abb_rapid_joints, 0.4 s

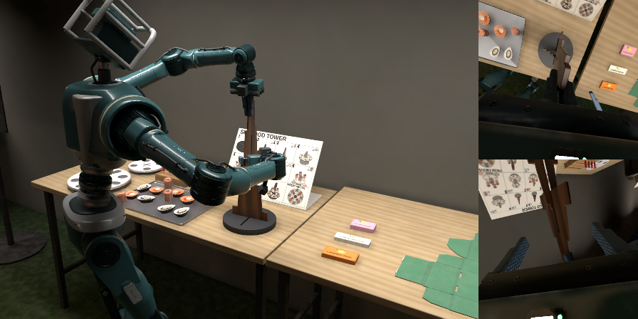R joints 45 71 -58 104 -24 42 -89, 469 -190 1072, 30 94 -19, -95 30 0, 110. L joints 114 -5 -95 59 103 -99 97, 511 -51 1197, 17 12 -98, 56 -83 -1, 6. Torso joints 457. Base. Camera -264 -1389 1543, 46 83 -32, 88 -48 0
T_ROB_R: MoveAbsJ [45.2,70.8,-58.2,103.8,-23.8,41.9,-89.2], vmax, fine, tool0;
T_ROB_R: g_MoveTo 110.0;
T_ROB_L: MoveAbsJ [114.5,-4.8,-95.0,58.9,102.6,-98.5,96.5], vmax, fine, tool0;
T_ROB_L: g_MoveTo 5.8;
Set_torso [457.0];
Set_base [0.0,0.0,0.0];

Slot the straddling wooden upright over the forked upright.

T_ROB_R: MoveAbsJ [45.3,70.9,-58.2,103.9,-23.9,41.9,-88.9], vmax, fine, tool0;
T_ROB_L: MoveAbsJ [111.7,-3.5,-98.0,63.9,101.8,-93.9,99.6], vmax, fine, tool0;
T_ROB_L: g_MoveTo 0.0;
Set_torso [455.6];
Set_base [0.0,0.1,0.0];
